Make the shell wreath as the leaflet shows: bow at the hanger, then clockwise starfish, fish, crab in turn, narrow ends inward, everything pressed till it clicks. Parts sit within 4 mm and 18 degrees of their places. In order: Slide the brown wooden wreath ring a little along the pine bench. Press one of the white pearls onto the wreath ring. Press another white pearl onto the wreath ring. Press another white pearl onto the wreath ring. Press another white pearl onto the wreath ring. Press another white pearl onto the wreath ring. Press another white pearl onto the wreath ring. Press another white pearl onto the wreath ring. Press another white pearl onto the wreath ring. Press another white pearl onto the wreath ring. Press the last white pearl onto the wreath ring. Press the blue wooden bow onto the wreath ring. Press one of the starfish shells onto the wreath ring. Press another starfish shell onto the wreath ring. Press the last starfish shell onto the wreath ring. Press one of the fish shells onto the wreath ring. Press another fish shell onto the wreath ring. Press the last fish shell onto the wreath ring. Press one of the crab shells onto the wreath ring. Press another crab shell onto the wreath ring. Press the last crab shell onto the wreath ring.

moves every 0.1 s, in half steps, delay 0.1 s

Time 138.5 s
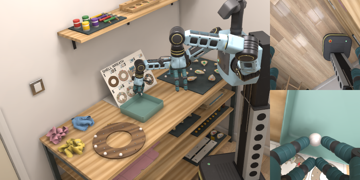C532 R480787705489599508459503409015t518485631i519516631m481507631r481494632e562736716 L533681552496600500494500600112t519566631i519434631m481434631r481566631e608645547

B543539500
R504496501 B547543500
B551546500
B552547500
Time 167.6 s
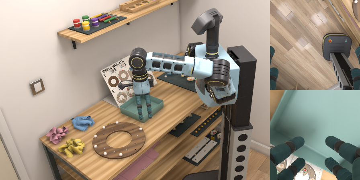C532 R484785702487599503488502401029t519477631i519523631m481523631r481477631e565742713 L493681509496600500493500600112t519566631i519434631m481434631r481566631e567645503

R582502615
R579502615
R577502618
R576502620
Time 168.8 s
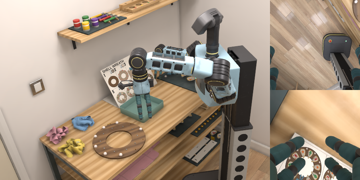C532 R521786764487599503487501401029t519477631i519523631m481523631r481477631e591732719 L493681509496600500493500600112t519566631i519434631m481434631r481566631e567645503

R564516618
R558524610
R542536588
R530542562
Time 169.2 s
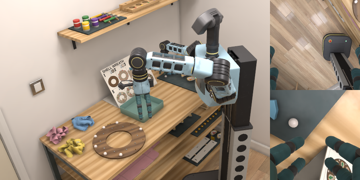C532 R530789782487599502487501401029t519477631i519523631m481523631r481477631e587729722 L493681509496600500493500600112t519566631i519434631m481434631r481566631e567645503

R517532534
R510516516
hold
hold
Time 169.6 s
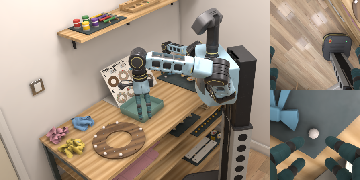C532 R534795790488599503487501401029t519477631i519523631m481523631r481477631e581727724 L493681510496600500493500600112t519566631i519434631m481434631r481566631e567645503

hold
hold
hold
hold
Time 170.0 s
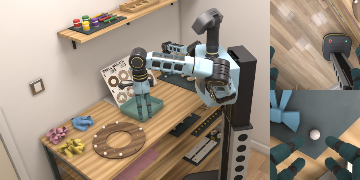C532 R534795790488599504487502401029t519477631i519523631m481523631r481477631e581727724 L493681509496600500493500600112t519566631i519434631m481434631r481566631e567645503

R503498497
hold
hold
R503498497
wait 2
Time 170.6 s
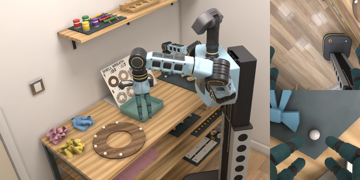C532 R534795790488599504487502401029t519477631i519523631m481523631r481477631e582728724 L493681509496600500493500600112t519566631i519434631m481434631r481566631e567645503

hold
R493520499
R484540500
R483548499
R487540500
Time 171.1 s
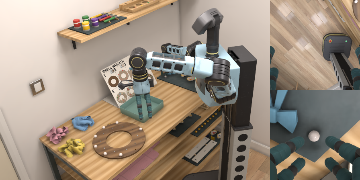C532 R532800790488599504487502401029t519477631i519523631m481523631r481477631e577728724 L493681509496600500493500600112t519566631i519434631m481434631r481566631e567645503

R496528499
R500516500
hold
hold
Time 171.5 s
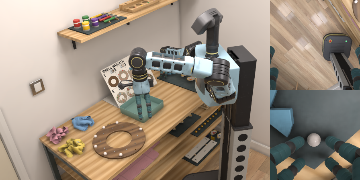C532 R531804790488599504487502401029t519477631i519523631m481523631r481477631e574729723 L493681509496600500493500600112t519566631i519434631m481434631r481566631e567645503

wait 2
Rt500505500i500494500m500495500r500505500
hold
Ri500494500m500495500
Rt500505500i500494500m500495500r500505500
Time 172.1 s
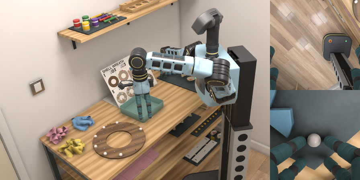C532 R531804790488599504487502401021t519481631i519518631m481519631r481480631e574729723 L493681509496600500493500600112t519566631i519434631m481434631r481566631e567645503

Rt500505500i500494500m500495500r500505500
Rt500505500i500494500m500495500
Rt500499500i500499499m500495500r500505500
Rm500495500r500505500
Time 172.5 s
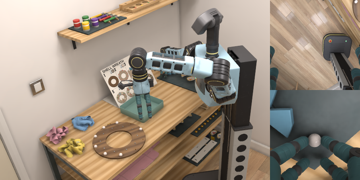C532 R531804790488599504487502401015t519484632i519515632m481514631r481485631e574729723 L493681509496600500493500600112t519566631i519434631m481434631r481566631e567645503

Rm500495500
Rm500495500r500505500
Rm500495500r500505500
Rm500495500
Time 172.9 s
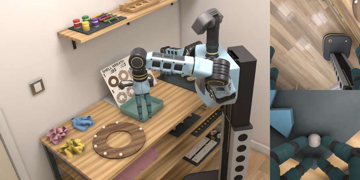C532 R531804790488599504487502401017t519482631i519515631m481509631r481490631e574729723 L493681509496600500493500600112t519566631i519434631m481434631r481566631e567645503

Rr500505500
Rt500503499i500497499m500498499r500502499
hold
Rt500503499i500496499m500497498r500502498
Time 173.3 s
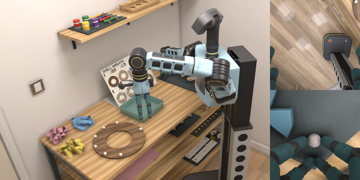C532 R531804790488599504487502401016t519483631i519515631m481507632r481493631e574729723 L493681509496600500493500600112t519566631i519434631m481434631r481566631e567645503

R503496500
R503480500
R503458497
R500432490
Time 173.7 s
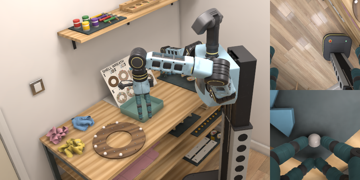C532 R531802791488599504487502401015t519483631i519515631m481506631r481492631e576729724 L493681510496600500493500600112t519566631i519434631m481434631r481566631e567645503

R496416476498498499500
R485414445498496499500
R473424412498494499500
R467448384500494500500
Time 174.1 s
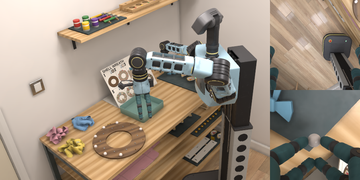C532 R530790785488599504488503401015t519483631i519515631m481506631r481492631e583727724 L493681509496600500493500600112t519566631i519434631m481434631r481566631e567645503

R465468372500494500500
R461484366497494500500
R458492364497492500500
R456496363
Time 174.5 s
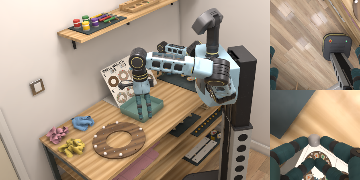C532 R522784762488599505492504400015t519483631i519515631m481506631r481492631e593733718 L493681509496600500493500600112t519566631i519434631m481434631r481566631e567645503

R456498363497492500500
R458498361
R459500359496492502500
R459500359496492502500
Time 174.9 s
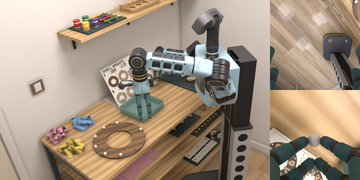C532 R515784739488599504496504400015t519483631i519515631m481506631r481492631e595736715 L493681509496600500493500600112t519566631i519434631m481434631r481566631e567645503

R461500361
R461498361497494500500
R459498359497494500500
R456496360497492500500
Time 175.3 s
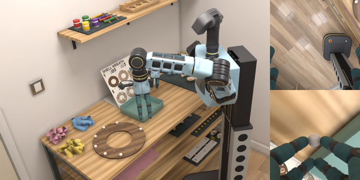C532 R509784718488599503499503400015t519483631i519515631m481506631r481492631e592737715 L493681509496600500493500600112t519566631i519434631m481434631r481566631e567645503

R456496360497492500500e433520497
R459498359e425526491
R461500361499494502500e420530482
R462500362499494502500e416534471
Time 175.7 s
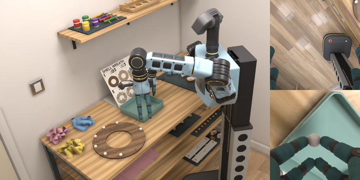C532 R501784694489599503503503400015t519483631i519515631m481506631r481492631e581740715 L493681509496600500493500600112t519566631i519434631m481434631r481566631e567645503

R464500363499492502500e414538460
R465498364496492502500e416542445
R465498364496492502500e416542432
R464498363
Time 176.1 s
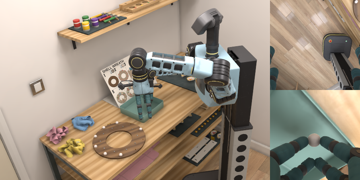C532 R495784672488599502507503400015t519483631i519514631m481506631r481492631e567746709 L493681509496600500493500600112t519566631i519434631m481434631r481566631e567645503

R458500364499494502500
R456498363499492502500
R455498364499492502500
R460498365499492502500
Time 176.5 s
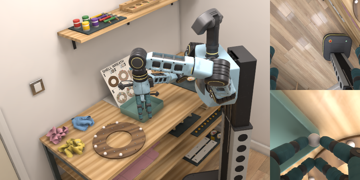C532 R487784646489599501511503401015t519484631i519514631m481506631r481492631e549753691 L493681509496600500493500600112t519566631i519434631m481434631r481566631e567645503

R462498365499494502500
R464496363499494502500
R462496362499494502500
R462496359499492502500
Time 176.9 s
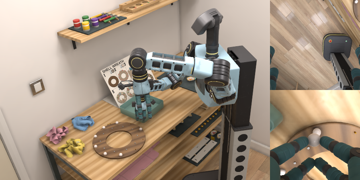C532 R480784623489599501514503401015t519484631i519514631m481506631r481492631e538752674 L493681509496600500493500600112t519566631i519434631m481434631r481566631e567645503

R460498358499492502500
R462504359497492503500
R461512363497494503500
R463528373497494503500
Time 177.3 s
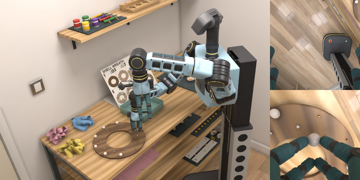C532 R474786599489599501518503402015t519484631i519514631m481506631r481492631e529746654 L493681509496600500493500600112t519566631i519434631m481434631r481566631e567645503

R468540387499494502500
R477550420497494503500
R486552453497494503500
R495540481
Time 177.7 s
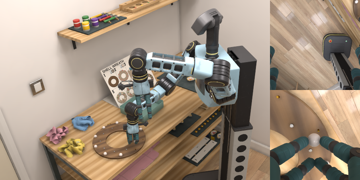C532 R469792584489599501521503402015t519484631i519514631m481506631r481492631e526739641 L493681509496600500493500600112t519566631i519434631m481434631r481566631e567645503

R498526496
R500510500
hold
hold
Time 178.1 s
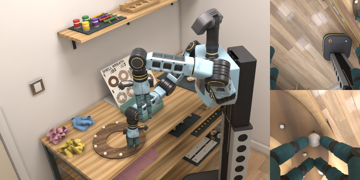C532 R468797582488599500522502402015t519484631i519514631m481506631r481492631e527738638 L493681509496600500493500600112t519566631i519434631m481434631r481566631e567645503

hold
hold
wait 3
R503498505
R502498507
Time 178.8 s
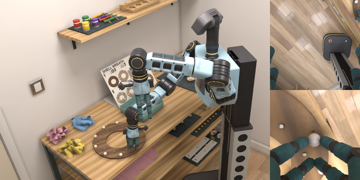C532 R468797582488599499522502402015t519484631i519514631m481506631r481492631e527738638 L493681509496600500493500600112t519566631i519434631m481434631r481566631e567645503

hold
hold
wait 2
R502502501
R502506501
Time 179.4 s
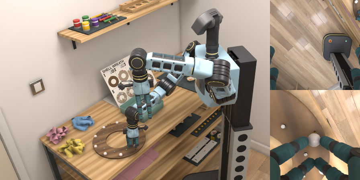C532 R468797583488599499522502402015t519484631i519514631m481506631r481492631e527738639 L493681509496600500493500600112t519566631i519434631m481434631r481566631e567645503

R502508501
R503510503
R503512503
R503514503
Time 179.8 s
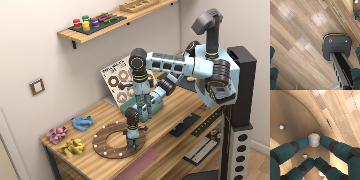C532 R468798582488599499522502402015t519484631i519514631m481506631r481492631e527738638 L493681509496600500493500600112t519566631i519434631m481434631r481566631e567645503

R502514504
R502512504
R500512503
R502514501
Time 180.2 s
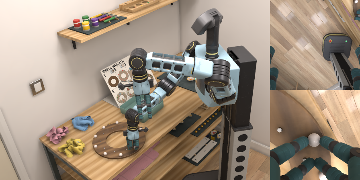C532 R468801583488599499522502402015t519484631i519514631m481506631r481492631e527738638 L493681509496600500493500600112t519566631i519434631m481434631r481566631e567645503

R502514501
R503512503
hold
hold
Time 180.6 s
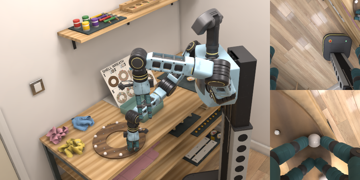C532 R468803582488599500522502402015t519484631i519515631m481506631r481492631e527738637 L493681509496600500493500600112t519566631i519434631m481434631r481566631e567645503

hold
R502500501t500501500i500497499m500499499r500502499
R502494501t500500501i500499500m500499500r500501500
R502472504t500498500i500502500m500502500r500498500
